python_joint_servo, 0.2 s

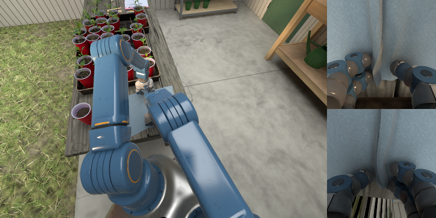R joints -63 89 -18 72 13 38 88, 328 277 773, -1 1 -100, 77 -64 -1, 20, tips 0 -22 116, 15 21 117, -15 21 117. L joints 33 57 -2 78 -26 36 -54, 476 452 772, 0 1 -100, -76 65 1, 24, tips 0 24 115, 16 -23 117, -15 -23 117. Torso joints 201. Camera 37 36 1521, 44 28 -85, 54 -84 0
right.servo_j([-1.096, 1.547, -0.307, 1.254, 0.232, 0.664, 1.531])
right.gripper.move(0.020)
right.move_thumb(0.000, -0.022, 0.116)
right.move_index(0.015, 0.021, 0.117)
right.move_middle(-0.015, 0.021, 0.117)
left.servo_j([0.580, 1.001, -0.039, 1.356, -0.458, 0.630, -0.948])
left.gripper.move(0.024)
left.move_thumb(0.000, 0.024, 0.115)
left.move_index(0.016, -0.023, 0.117)
left.move_middle(-0.015, -0.023, 0.117)
torso.move(0.201)

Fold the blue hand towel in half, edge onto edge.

right.servo_j([-1.100, 1.559, -0.305, 1.245, 0.234, 0.666, 1.536])
right.gripper.move(0.013)
right.move_thumb(0.000, -0.018, 0.116)
right.move_index(0.015, 0.016, 0.117)
right.move_middle(-0.015, 0.016, 0.117)
left.servo_j([0.590, 1.003, -0.038, 1.358, -0.458, 0.625, -0.955])
left.gripper.move(0.018)
left.move_thumb(0.000, 0.020, 0.115)
left.move_index(0.016, -0.019, 0.117)
left.move_middle(-0.015, -0.019, 0.117)
